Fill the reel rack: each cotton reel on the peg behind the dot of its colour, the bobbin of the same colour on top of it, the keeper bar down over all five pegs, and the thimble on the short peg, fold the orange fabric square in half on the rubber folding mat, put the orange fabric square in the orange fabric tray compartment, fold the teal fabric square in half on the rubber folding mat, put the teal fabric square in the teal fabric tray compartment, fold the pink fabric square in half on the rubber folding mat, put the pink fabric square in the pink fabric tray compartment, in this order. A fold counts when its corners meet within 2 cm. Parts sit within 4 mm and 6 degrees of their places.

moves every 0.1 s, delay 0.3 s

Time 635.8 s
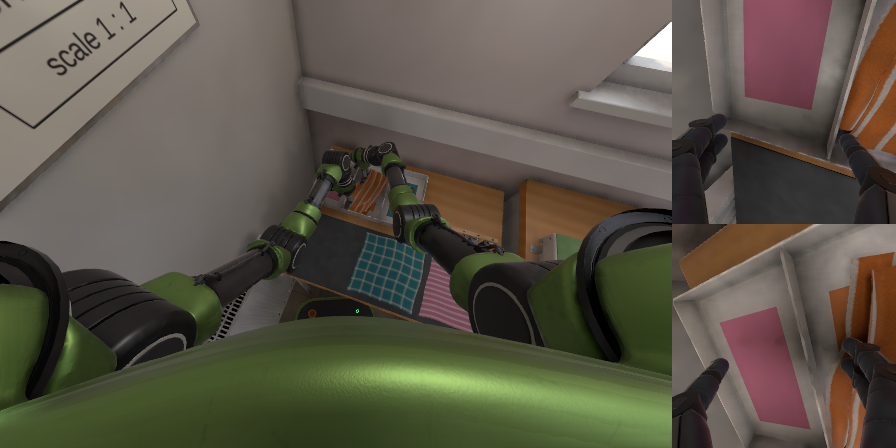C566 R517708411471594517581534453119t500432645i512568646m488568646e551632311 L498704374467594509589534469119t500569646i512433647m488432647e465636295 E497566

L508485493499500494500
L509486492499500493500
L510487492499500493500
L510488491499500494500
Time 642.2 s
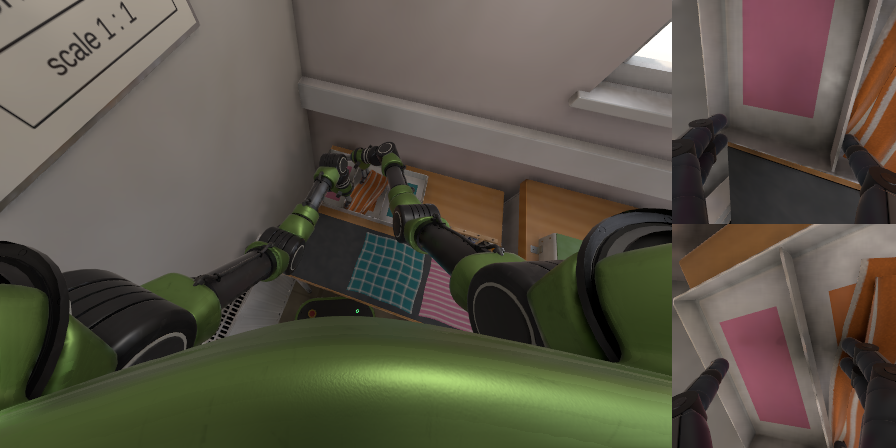C566 R517708411471594517581534453119t500432645i512567647m488567647e551632311 L497708376470594513589533469118t500568646i512433647m488432647e464637295 E497566

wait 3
Ri500500501m500500501 L500495499
L500491498
L502485498
L505483498
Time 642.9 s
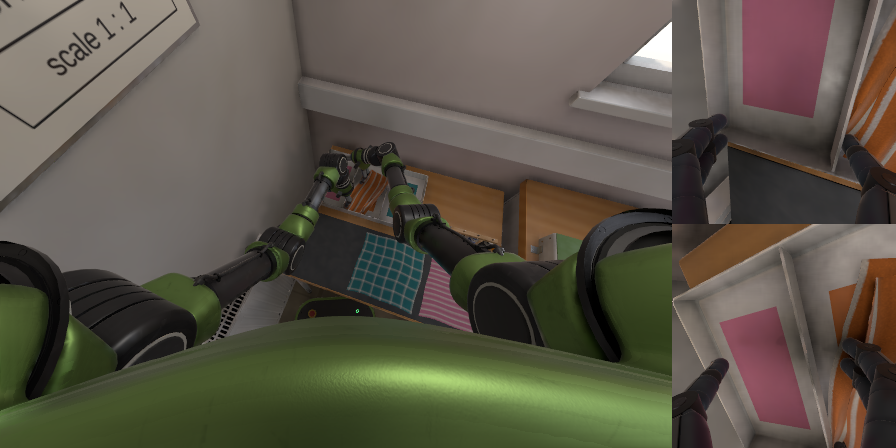C566 R517708411471594517581534453119t500432645i512567646m488567646e551632311 L497708375470594513589533469118t500568645i512433647m488432647e464637295 E497566

L510483497
L514486496t500501500
L517489494
L517492494
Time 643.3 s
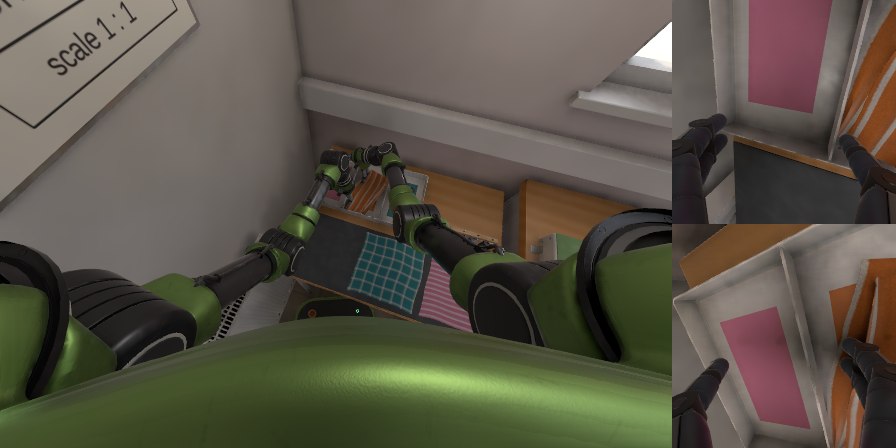C566 R517708411471594517581534453119t500432645i512568647m488567647e551632311 L498704375469594513589533469118t500568646i512433647m488432647e464638294 E497566

L516493495
L512495496
Rm500501500 L507497497
hold
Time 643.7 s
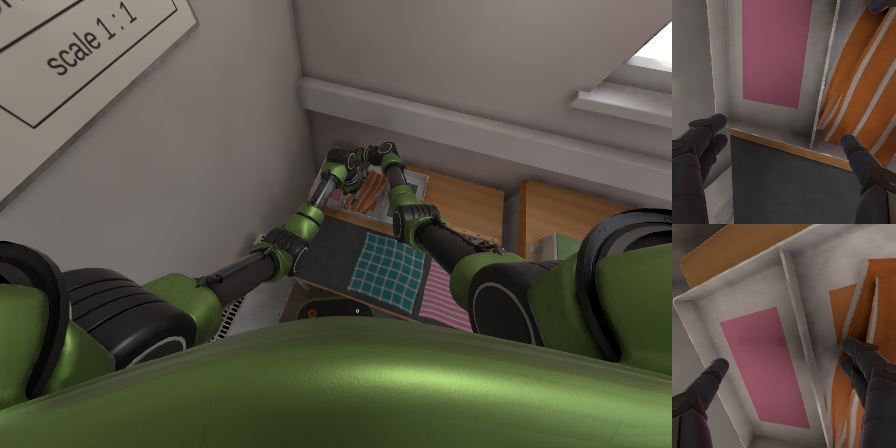C566 R517708411471594517581534453119t500432645i512567647m488567647e551632311 L504700373469594513589534469119t500569645i512433647m488432647e467637294 E497566

hold
hold
L501503501
L501508502
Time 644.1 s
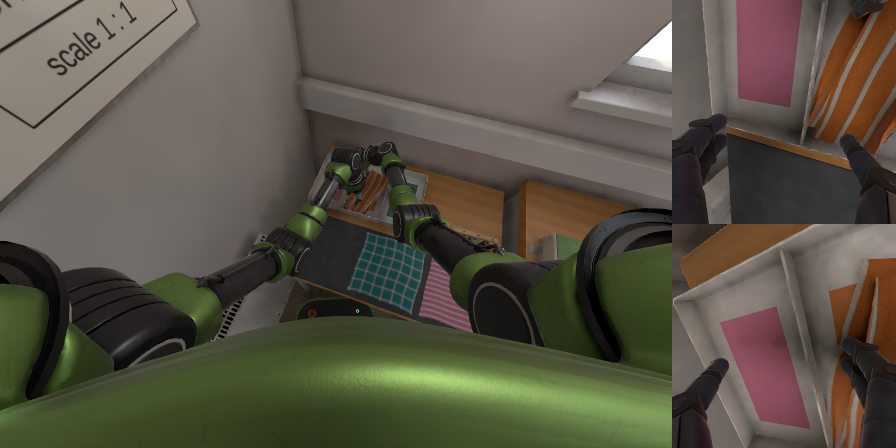C566 R517708411471594517581534453119t500432645i512568647m488567647e551632311 L506699373469594513589534469119t500569645i512433647m488432647e468637294 E497566

L502512503
L502514503
L502513502
Rm500501499 L501512501
Ri500499500 L499508499
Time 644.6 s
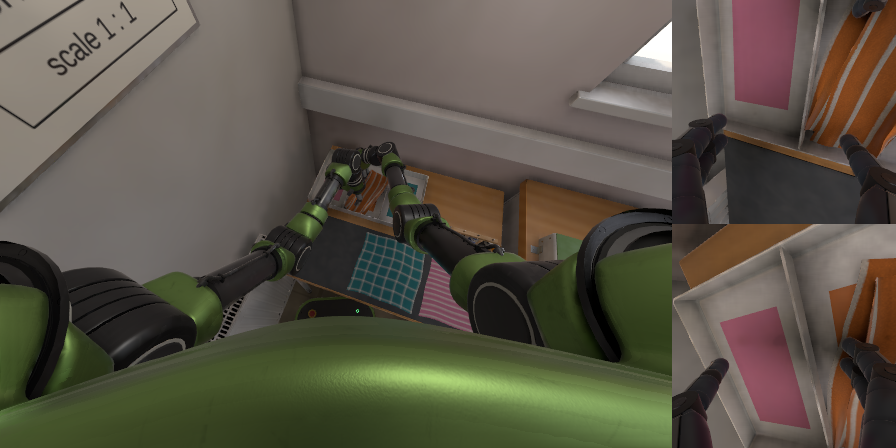C566 R517708411471594517581534453119t500432645i512568647m488567647e551632311 L507702374469594513589534469119t500569645i512433647m488432647e469635296 E497566

L499504499
hold
Rm500500501
hold
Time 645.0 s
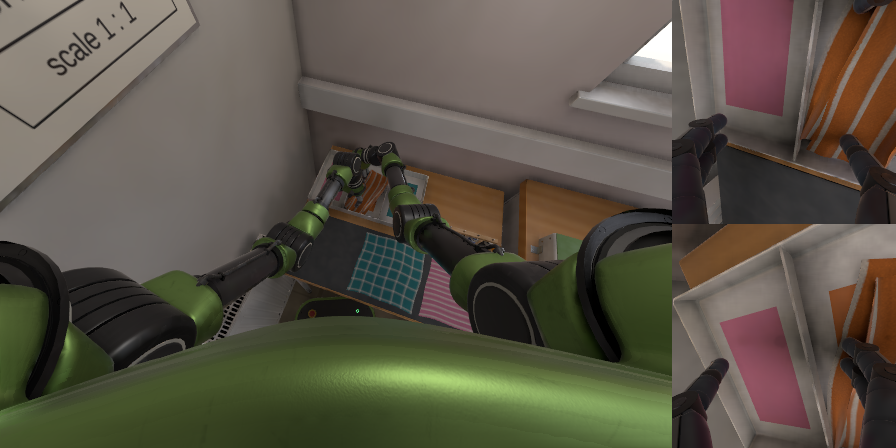C566 R517708411471594517581534453119t500432645i512567647m488568646e551632311 L508706374469594513589534469119t500569645i512433647m488432647e469635296 E497566

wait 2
Ri500501500m500499500 L499500499
hold
L499501499
hold
Rm500499500 L500501499
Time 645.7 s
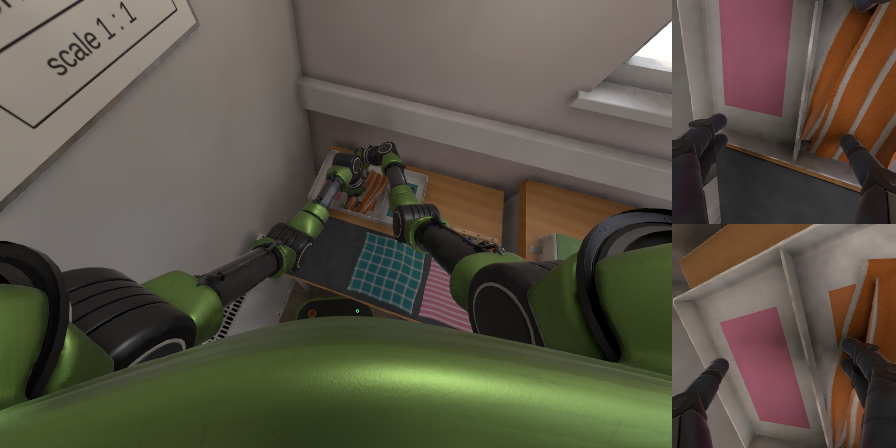C566 R517708411471594517581534453119t500432645i512568647m488568647e551632311 L507707374469594513589534469119t500569645i512433647m488432647e469635296 E497566

hold
L500501499
Ri500499500
hold
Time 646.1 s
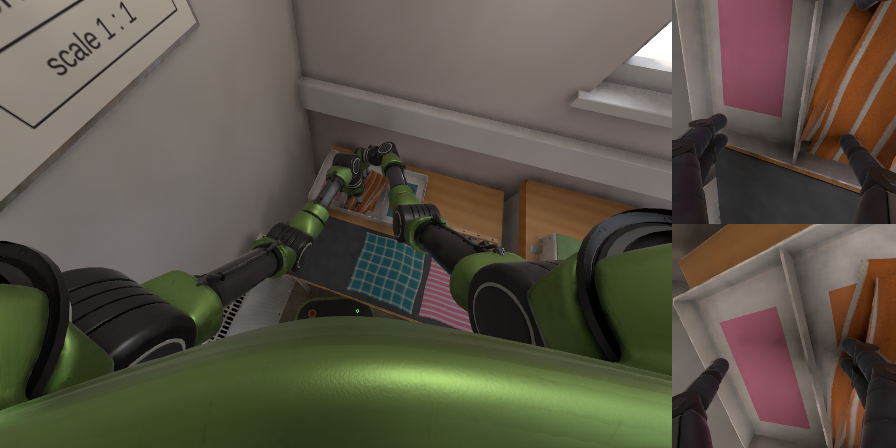C566 R517708411471594517581534453119t500432645i512568647m488567647e551632311 L507707374469594513589534469119t500569645i512433647m488432647e469635297 E497566

hold
R499500498501499501500m500500499 L501500499
R500500498501497501500 L504500499
Ri500500501m500501500 L505500499
R500500499500496500500 L506499499
R500500499500496500500 L505499499
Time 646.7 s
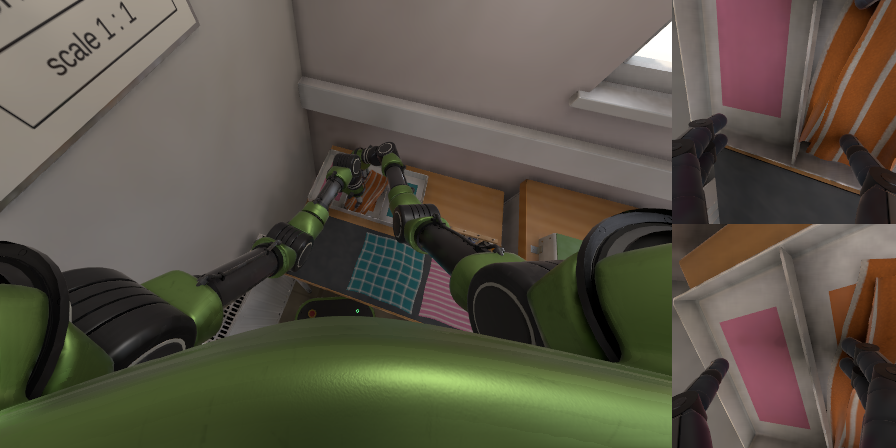C566 R517708411470594517582534453118t500432645i512567646m488567646e551632311 L508708374469594513589534469119t500569645i512433647m488432647e470634297 E497566

R501500499500496501500 L506499499
R501500498501497501500i500500499 L506499499
R501500498501497501500 L506499499
R501500498501496501500 L506499498
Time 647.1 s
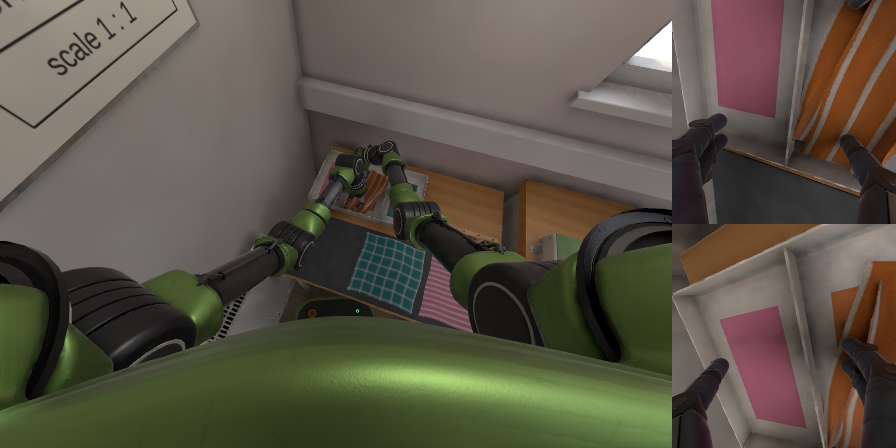C566 R517708411470594516584534457119t500432645i512567647m488568646e552630314 L510708374469594513589534469119t500569645i512433647m488432647e471633297 E497566

R501500499500496501500i500501500 L506500498
R501500499500496500500 L506500499
R501500498500496500500 L505499499
R501500498501496500500 L505499499
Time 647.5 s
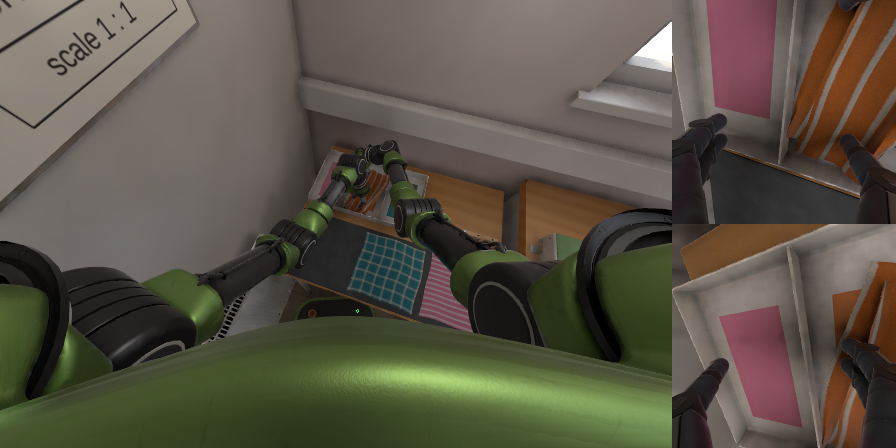C566 R518708410469594515585534461119t500432645i512567646m488567646e552629315 L512708374469594513589534469119t500569645i512433647m488432647e472633298 E497566

R501500498501496501500 L505499499
R501500498500497501500 L506499499
R501500498500497501500 L505499499
hold
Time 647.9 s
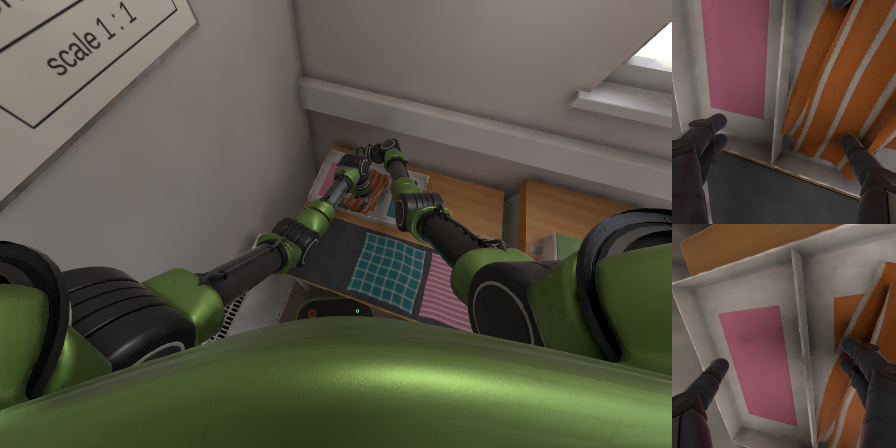C566 R518708410469594513587534465119t500432645i512567647m488567646e552627317 L514708374469594513589534469119t500569645i512433647m488432647e474631299 E497566

L501500499
hold
R499500497
L500499499
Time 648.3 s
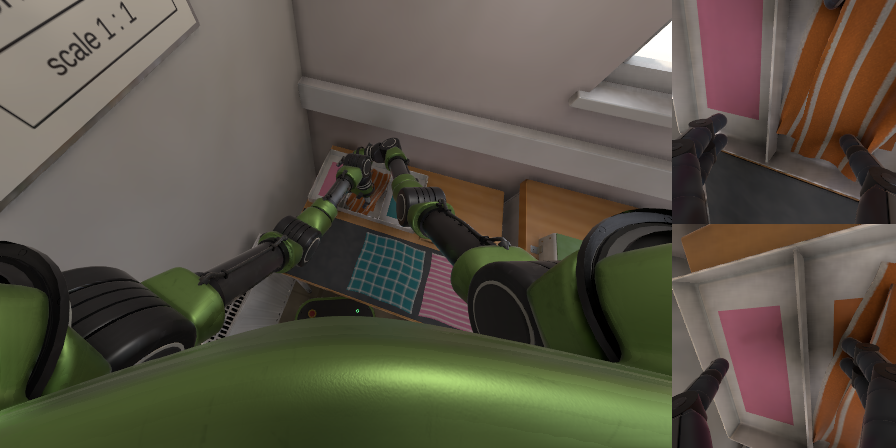C566 R519708411468594512588534467119t500432645i512567647m488567647e553625320 L516708374469594513589534469119t500569645i512433647m488432647e475631299 E497566

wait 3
R499499497 L499498499
R499497497 L499497499
R499495498 L499495498
R498493498 L499493497
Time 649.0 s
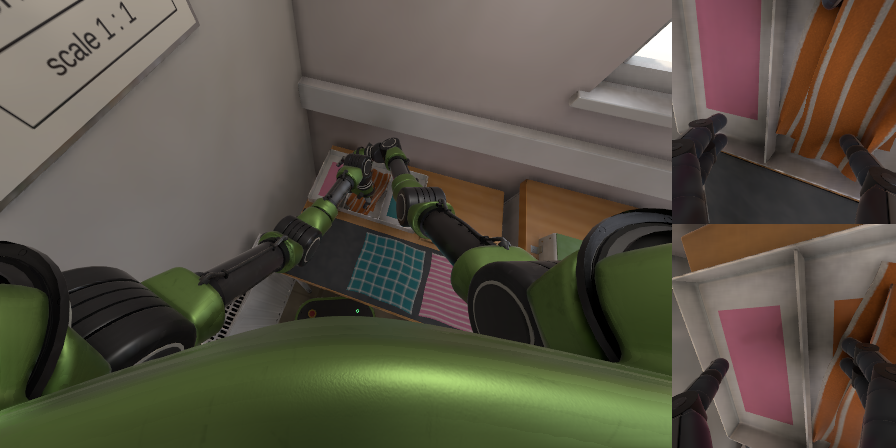C566 R519708411468594512588534467119t500432645i512567647m488567647e553625319 L516708374469594513589534469119t500569645i512433647m488432647e475631299 E497566

R498490499 L499492496500498500500
R497489498 L498491496500495500500
R496488498 L496490494500491500500
R495489496 L494490492500488500500
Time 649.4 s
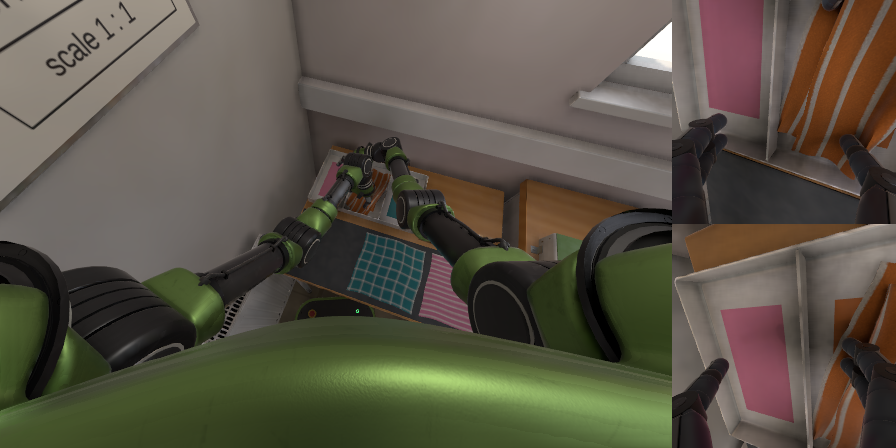C566 R518707410468594512588535467119t500432645i512568647m488568646e553627317 L516706373469594513589534469119t500569645i512433647m488432647e474632298 E497566

R494492494 L491492490500484501500
R493494493500501500500 L489495488500482501500
R492496491500502500500 L489497488500481500500
R492497491500503500500 L488498487499480500500
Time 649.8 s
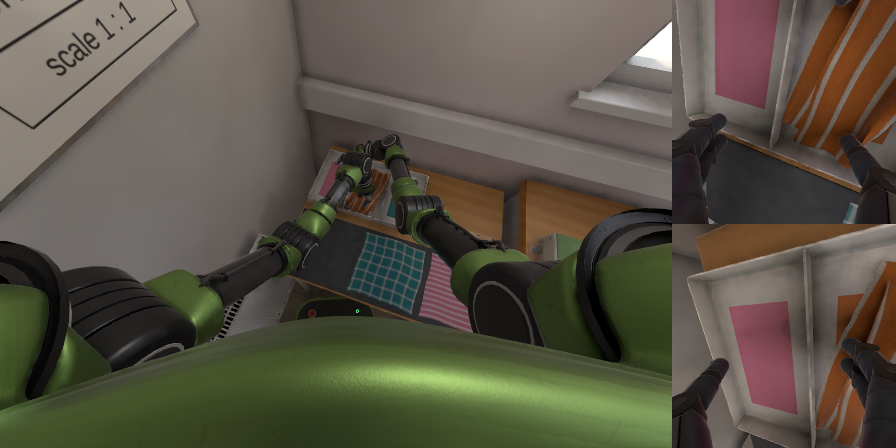C566 R517704410468594512588535467119t500432645i512568647m488568646e552629315 L515703371468594509592533479119t500569645i512433647m488432647e473633296 E497566

R492498491500503500500 L489498487499479500500
R492499491500503500500 L489499487499479500500
R492499491500503500500 L490499487500479500500
R493499491501503500500 L491500488500480500500
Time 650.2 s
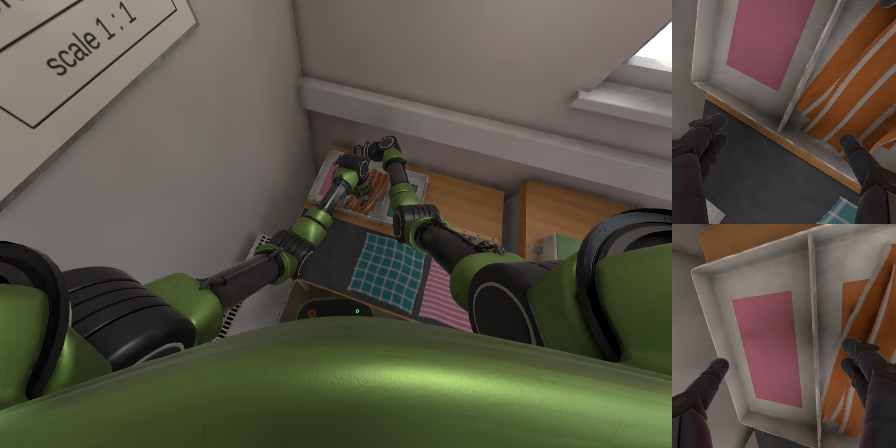C566 R515703407468594513587534465119t500432645i512568647m488568646e551632311 L511702367466594501594534501119t500569645i512433647m488432647e470637292 E497566

R493499491501503500500 L491499489500482501500
R493499491500503500500 L492499489500483500500
R493499490 L491499491500486500500
R493500491500502500500 L491499492500489500500
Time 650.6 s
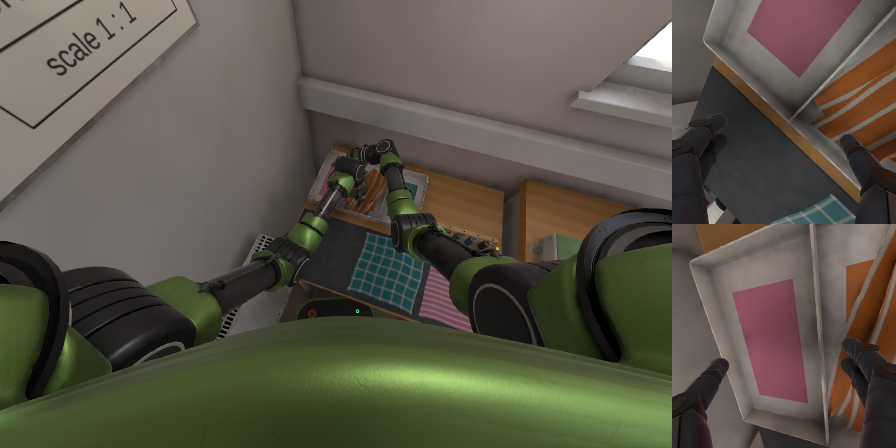C566 R512702405468594514586535462119t500432645i512568647m488568646e550636306 L508702363467594491591534525119t500569645i512433647m488432647e467640288 E497566

R493502491500502500500 L490500495500493500500
R493504491500503500500 L491502496
R494504491 L492505497
R495505491 L494506498
